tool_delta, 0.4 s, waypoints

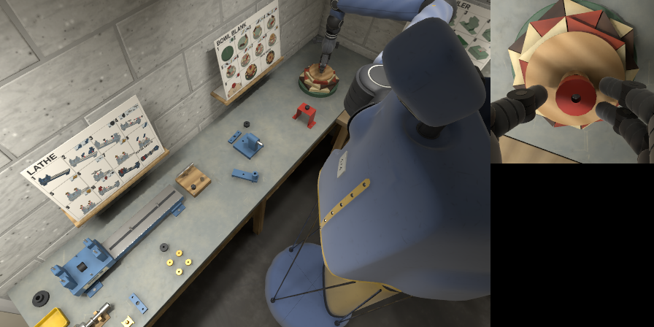R 431 1114 1352, 0 100 0, 32 0 95, 55, tips 0 -39 177, 15 39 178, -15 38 178. Base. Camera 2106, 0 84 54, 100 0 0

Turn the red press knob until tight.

R500500499500500453501t500499500i500500500m500501500 B500500500
